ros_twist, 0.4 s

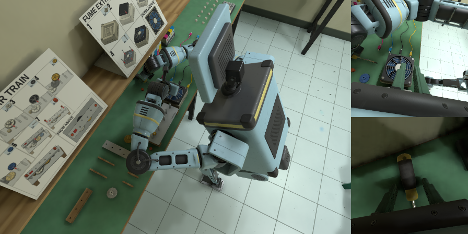R 687 -95 823, 47 -4 -88, -10 -99 -1, 56. L 419 -10 1011, -1 -75 -67, -100 1 0, 18. Base. Camera 119 595 1892, 21 -43 -88, -90 -43 0

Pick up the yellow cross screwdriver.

right_twist: {linear: {x: 0.004, y: 0.000, z: -0.008}, angular: {x: 0.00, y: 0.00, z: 0.00}}
right_gripper: {position: 0.056}
left_twist: {linear: {x: 0.001, y: 0.000, z: 0.000}, angular: {x: 0.00, y: 0.00, z: 0.02}}
left_gripper: {position: 0.018}
cmd_vel: {linear: {x: 0.000, y: 0.000}, angular: {z: 0.000}}
